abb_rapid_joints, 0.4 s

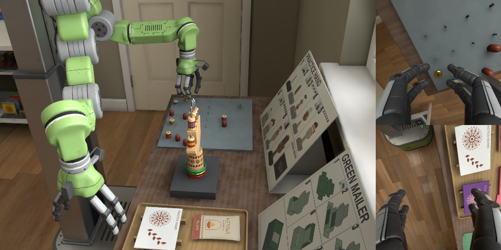R joints 72 -13 53 77 106 164 46, 200 -564 135, 0 1 -100, 98 -20 0, 126, tips 18 -74 147, 18 74 147, -18 74 147, -18 -74 147. L joints 4 -66 85 73 144 112 -155, 320 215 52, 0 0 -100, -40 -91 0, 34, tips 18 25 146, 18 -25 146, -18 -25 146, -18 25 147. Torso joints 680. Base. Camera 533 -1164 771, -14 84 -53, 99 13 -5
T_ROB_R: MoveAbsJ [71.9,-12.8,53.5,76.7,106.2,163.5,45.9], vmax, fine, tool0;
T_ROB_R: g_MoveTo 126.1;
T_ROB_R: Set_thumb [18.4,-73.8,146.7];
T_ROB_R: Set_index [18.4,73.7,146.7];
T_ROB_R: Set_middle [-18.4,73.7,146.7];
T_ROB_R: Set_ring [-18.4,-73.7,146.7];
T_ROB_L: MoveAbsJ [4.4,-66.0,84.6,73.2,143.6,112.0,-154.8], vmax, fine, tool0;
T_ROB_L: g_MoveTo 34.0;
T_ROB_L: Set_thumb [18.4,25.2,146.5];
T_ROB_L: Set_index [18.4,-24.7,146.5];
T_ROB_L: Set_middle [-18.4,-25.1,146.4];
T_ROB_L: Set_ring [-18.4,25.1,146.7];
Set_torso [680.0];
Set_base [0.0,0.0,0.0];

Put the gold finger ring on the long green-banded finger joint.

T_ROB_R: MoveAbsJ [71.9,-13.1,54.4,76.2,105.8,164.0,45.5], vmax, fine, tool0;
T_ROB_R: Set_index [18.4,73.6,146.7];
T_ROB_R: Set_middle [-18.4,73.6,146.7];
T_ROB_L: MoveAbsJ [4.2,-62.8,80.7,71.8,145.1,109.2,-153.2], vmax, fine, tool0;
T_ROB_L: g_MoveTo 25.4;
T_ROB_L: Set_thumb [18.4,22.6,146.3];
T_ROB_L: Set_index [18.4,-22.2,146.3];
T_ROB_L: Set_middle [-18.4,-22.6,146.2];
T_ROB_L: Set_ring [-18.4,21.6,146.5];
Set_torso [677.9];
